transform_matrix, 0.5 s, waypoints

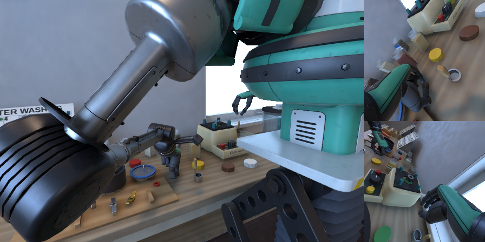R 539 -271 150, 12 24 -96, 42 87 26, 10, tips 15 35 124, 21 59 125, 4 60 125, -12 60 122, -27 62 109. L 337 180 -3, 0 0 -100, -87 50 0, 8, tips 18 -30 107, 18 -62 108, 7 -45 64, -10 -42 58, -22 -41 52. Base. Camera -214 372 343, 90 -36 -24, -38 -92 -3
right matrix: -0.899 0.423 0.117 0.539 0.439 0.867 0.237 -0.271 -0.001 0.264 -0.965 0.150; gripper: 0.010; thumb: 0.015 0.035 0.124; index: 0.021 0.059 0.125; middle: 0.004 0.060 0.125; ring: -0.012 0.060 0.122; little: -0.027 0.062 0.109
left matrix: -0.499 -0.867 -0.002 0.337 -0.867 0.499 0.000 0.180 0.001 0.001 -1.000 -0.003; gripper: 0.008; thumb: 0.018 -0.030 0.107; index: 0.018 -0.062 0.108; middle: 0.007 -0.045 0.064; ring: -0.010 -0.042 0.058; little: -0.022 -0.041 0.052
base: 0.000 0.000 0.000

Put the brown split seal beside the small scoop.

right matrix: -0.898 0.423 0.117 0.539 0.439 0.867 0.236 -0.271 -0.001 0.264 -0.965 0.150; middle: 0.004 0.059 0.125; little: -0.027 0.061 0.109
left matrix: -0.499 -0.867 -0.001 0.337 -0.867 0.499 -0.001 0.180 0.001 0.001 -1.000 -0.006; gripper: 0.000; thumb: 0.017 -0.032 0.105; index: 0.019 -0.058 0.106; ring: -0.010 -0.042 0.057; little: -0.021 -0.041 0.052
